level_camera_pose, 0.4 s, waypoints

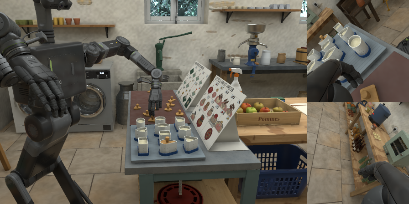R -279 224 629, 0 100 0, 89 0 -45, 96, tips 15 -12 123, 21 106 124, 4 106 125, -13 107 122, -28 104 102. L -4 525 1380, 0 100 0, 11 0 99, 32, tips 15 -23 124, 24 -70 125, 7 -70 125, -10 -40 66, -22 -39 60. Base. Camera 587, 0 32 95, 100 0 0
R430556407500600500589500455096t500500500i500500500m500500500r500500500l500500500 L499631595500600500511500599032t500500500i500500500m500500500r500500500l500500500 B500500500

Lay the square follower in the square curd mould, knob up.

L499636595500600500511500599008t501489500i500510500m500511500
